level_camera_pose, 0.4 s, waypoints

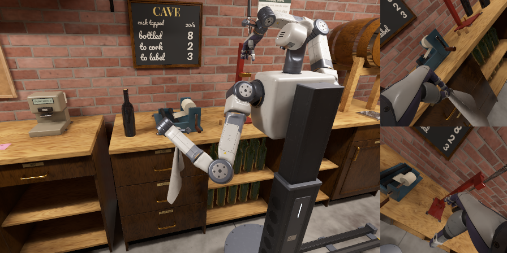R 323 93 1208, 0 100 0, -25 0 97, 96, tips 15 -12 123, 21 106 124, 4 106 125, -13 107 122, -28 104 102. L -64 532 1013, 5 97 26, -18 26 -95, 0, tips 14 -38 126, 17 -52 126, 6 -45 63, -10 -43 56, -22 -42 51. Base. Camera 1480, 0 39 92, 100 -1 0
R581523552500600500475500597096t500500500i500500500m500500500r500500500l500500500 L484633503505597526482526405000t500500500i500500500m500500500r500500500l500500500 B500500500

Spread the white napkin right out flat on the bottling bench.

Lt501485495i502512496 B500368500
